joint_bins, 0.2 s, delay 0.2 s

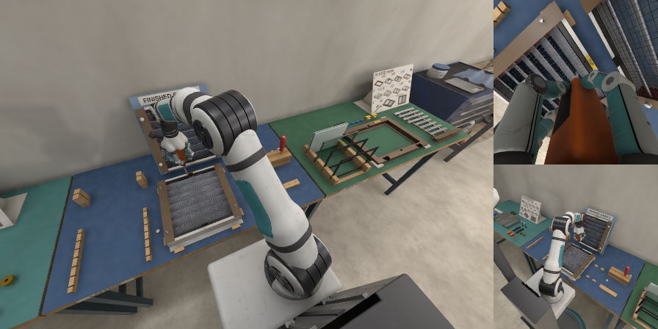R joints -19 36 82 1 61 109, 648 210 222, 1 2 -100, 0 -100 -2, 40, tips 0 -26 145, 29 -15 147, 18 22 144, -9 27 143, -20 2 143. Torso joints 753. Base. Camera 14 157 845, 59 -26 -77, -40 -92 0

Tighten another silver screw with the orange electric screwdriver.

116 136 115 128 130 140 40 128 128 128 128 128 128 128 128 128 128 128 128 128 128 128 128 128 128 128
